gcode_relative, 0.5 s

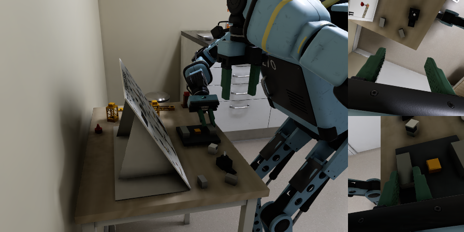R 325 -44 34, 5 84 -54, 100 -5 1, 23. L 363 223 250, 0 1 -100, -98 -17 0, 66. Base. Camera 668 781 456, -23 -89 -40, -97 25 1

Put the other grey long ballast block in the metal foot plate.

T1 G91 G1 X0.5 Y-0.7 Z6.5 A0.0 B-0.2 C0.0 S35.3
